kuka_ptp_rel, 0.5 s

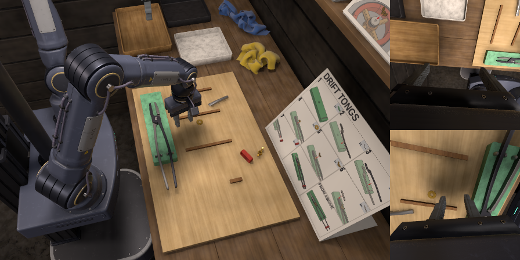R joints -46 41 -19 97 -6 55 109, 426 4 72, 0 0 -100, -97 -26 0, 40. L joints 5 1 -1 84 -20 93 -8, 379 361 288, 0 0 -100, 0 -100 0, 110. Torso joints 430. Base. Camera 295 -640 927, 15 56 -81, 97 -25 1

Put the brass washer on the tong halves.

R: PTP_REL {A1 5.38, A2 8.59, A3 2.59, A4 -13.45, A5 0.31, A6 4.26, A7 -8.63}
L: PTP_REL {A1 0.00, A2 -0.12, A3 0.00, A4 0.09, A5 0.00, A6 -0.01, A7 -0.02}
